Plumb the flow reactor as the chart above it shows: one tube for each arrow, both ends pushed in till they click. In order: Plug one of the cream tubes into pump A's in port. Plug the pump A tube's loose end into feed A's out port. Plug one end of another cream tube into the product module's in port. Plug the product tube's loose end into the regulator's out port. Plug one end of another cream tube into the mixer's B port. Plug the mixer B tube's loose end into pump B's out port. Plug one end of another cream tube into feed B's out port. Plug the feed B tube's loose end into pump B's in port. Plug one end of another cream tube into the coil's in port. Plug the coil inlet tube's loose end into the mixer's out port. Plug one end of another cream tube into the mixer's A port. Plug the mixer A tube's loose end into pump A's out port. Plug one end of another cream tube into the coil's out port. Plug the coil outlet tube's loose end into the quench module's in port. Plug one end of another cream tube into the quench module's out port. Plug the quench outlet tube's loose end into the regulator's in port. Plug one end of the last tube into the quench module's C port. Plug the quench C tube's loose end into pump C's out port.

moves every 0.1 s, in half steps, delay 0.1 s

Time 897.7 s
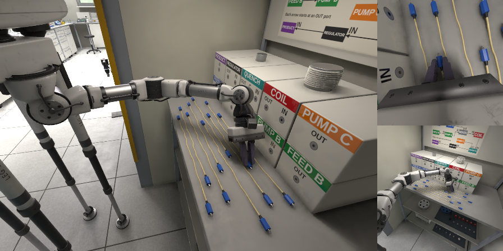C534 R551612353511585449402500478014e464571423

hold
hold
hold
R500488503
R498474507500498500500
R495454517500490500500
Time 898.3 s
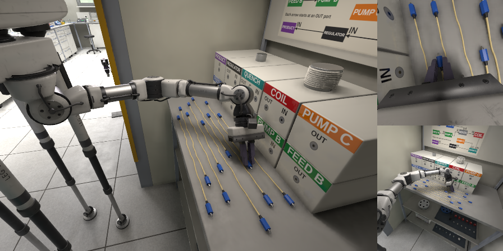C534 R551610354512585449402500478014e463570424

R492440529500478500500e476466531
R488430546500462500500e461452551
R485426558500450500500e446448558
R482434571500446500500e439454559
R479442580499444498500e435458557
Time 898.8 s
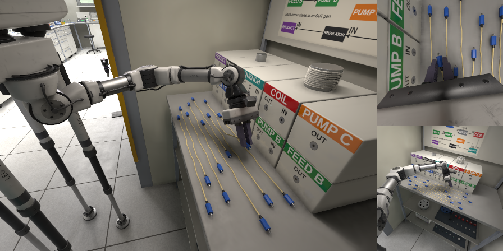C534 R548593365527585455414501449014e453558436

R478462591497444500500e433466554
R478482597498444501500e429470549
R479494599498444501500e431472542
R477498600500444500500
R477500600500444500500
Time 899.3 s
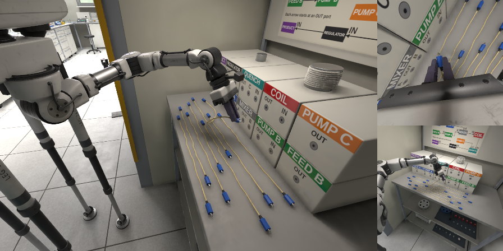C534 R542586390547584474451500413014e434550448

R476500598500444500500e446474522
R476502598500444500500e448470518
R474502600500444500500e454472513
R476502598500444500500e457476511
R477502600500446500500e465480507
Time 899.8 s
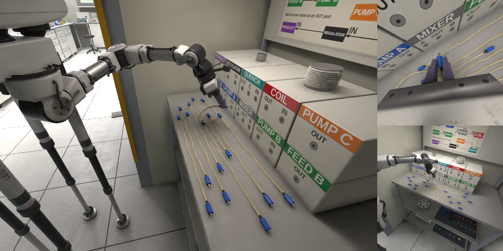C534 R536586414554584498496500400014e422545453

R479510609501466502500e463498511
R482520619501486502500e455520518
R494546617e465540517
R508564601e484550512
R528562570e512542503
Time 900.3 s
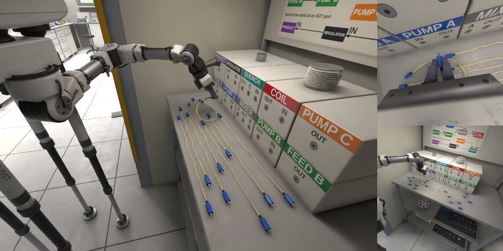C534 R532594446552585512522500403014e412550457

R538544544e532528495
R537524524e532514492
R529512510
hold
R504500499
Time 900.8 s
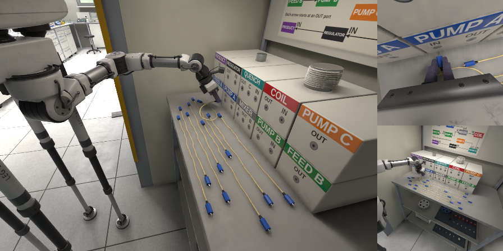C534 R539602455552585512522500403014e418554455

hold
hold
hold
hold
hold
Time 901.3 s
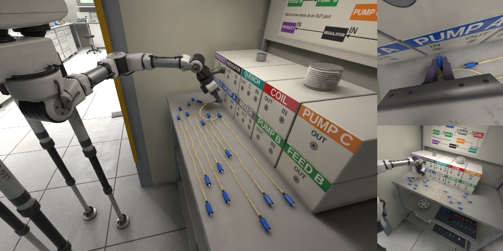C534 R540602455552585512522500403014e419554455

hold
R510498503
R519498505
R521498504
R519500505
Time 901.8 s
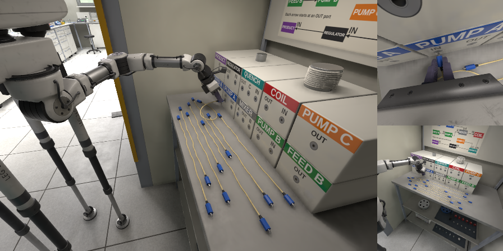C534 R542602456552585512522500403014e421555455

R521500504
R522500505500500497500
R519500505
hold
hold
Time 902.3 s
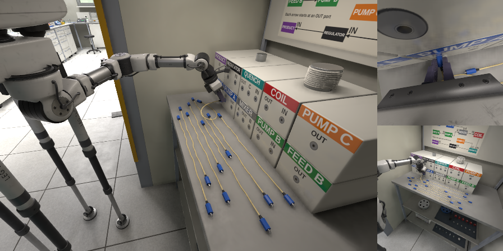C534 R544602456550586511522500403014e425555453

hold
R507500502
R500500500501500494515
R500500500502500496512
hold
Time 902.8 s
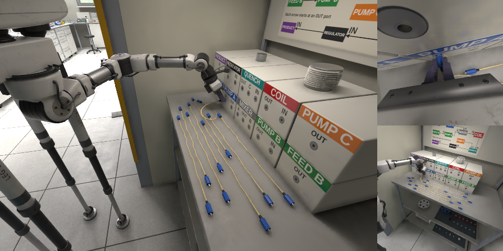C534 R544602456552585512522500403014e424555454

hold
hold
hold
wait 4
R498500501
hold
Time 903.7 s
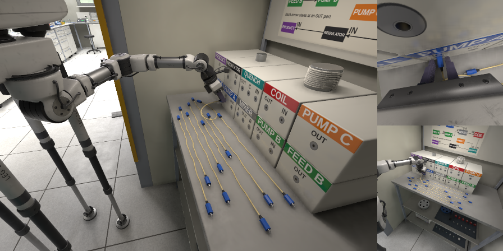C534 R544602456552584512522500403026e423555454

hold
hold
R489482499
R478464497500496500505e478472505
R467458501499480498500
R464466503498462501500
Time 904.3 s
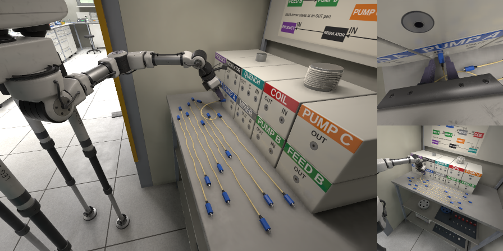C534 R541597456552584514525500403026e421553455

R464476506498450501500
R467484506500446500500e495460494
R466490509500446500500e504466492
R465492510500446500500e508472491
R466494515498444501500e513478490
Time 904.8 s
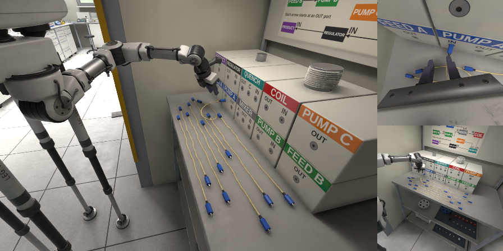C534 R530591459539584537570499428031e418542453

R467496516498444501500e518478488
R468498521500444500500e521484488
R470500524500444500500e521488488
R474502526498446501500e527490486
R476502527498446501500e530496486
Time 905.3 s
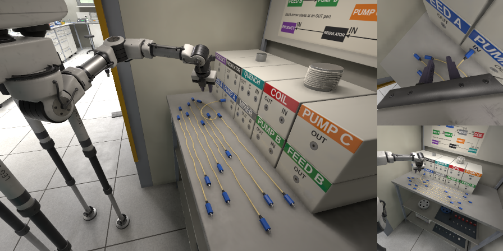C534 R522591464516585551596499472031e424538450

R477504529501444502500
R478510530501444502500
R483516526500446500500
R485522522500446500500
R487528518500444500500e542520482
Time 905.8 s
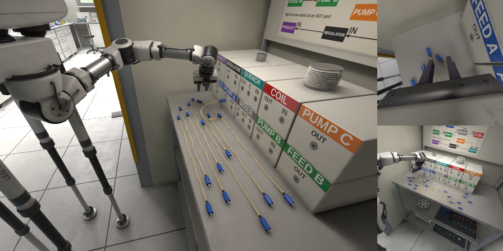C534 R517594471488585551597499523031e433541447

R490534513500448500500e546524481
R493542511500462500500e531528488
R496548508500478500500e519530495
R498544504e507522499
R500534500500498500500
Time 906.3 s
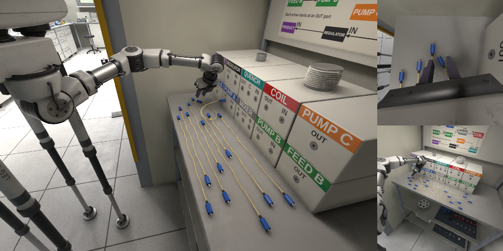C534 R515605474473585545586500551031e440548444

R500518500
hold
hold
hold
R499512498500502500500
R499524498501504502500
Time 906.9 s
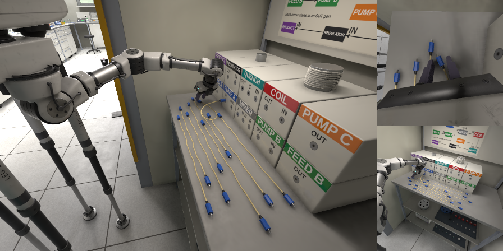C534 R515607474473585545586500551031e441549444

R497524500
R499514498
R498506501
R500502500500502500488
hold
